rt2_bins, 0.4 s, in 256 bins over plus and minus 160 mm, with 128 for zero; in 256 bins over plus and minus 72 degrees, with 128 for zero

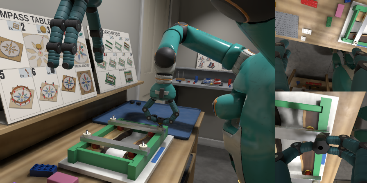R 363 -72 958, 0 0 -100, -100 0 0, 22, tips 0 -22 129, 12 17 130, -12 17 131. L 470 337 1199, 0 0 -100, 0 -100 0, 126, tips 0 75 145, 12 -74 147, -12 -74 147. Base. Camera 298 702 1218, 19 -96 -19, -98 -20 5

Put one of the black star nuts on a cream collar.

0 129 128 125 128 128 128 240 128 128 128 128 128 128 128 128 128 128 128 128 128 128 128 0 128 128 128 128 128 128 128 128 128 128 128 128
